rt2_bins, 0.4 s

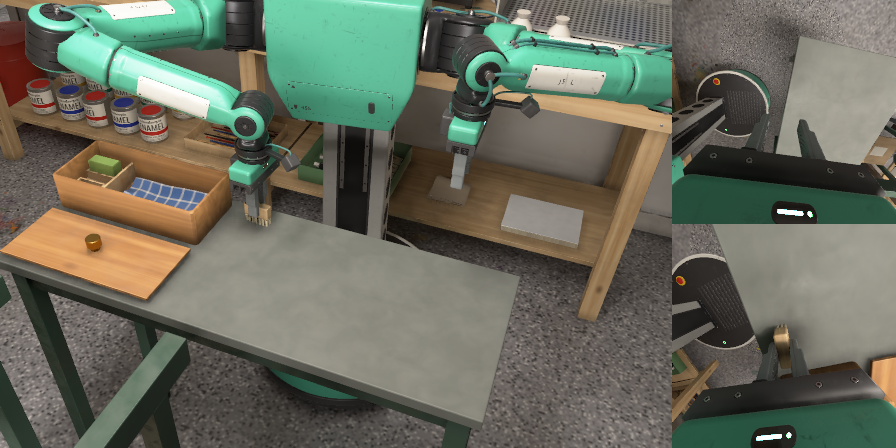R 403 -102 37, 0 -1 -100, 98 -20 1, 17. L 400 282 184, 1 0 -100, 99 -14 1, 41. Base. Camera 1366 280 831, -76 -17 -63, -24 97 2

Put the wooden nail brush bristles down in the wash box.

0 128 119 175 128 128 129 236 128 128 128 128 128 128 160 128 128 128
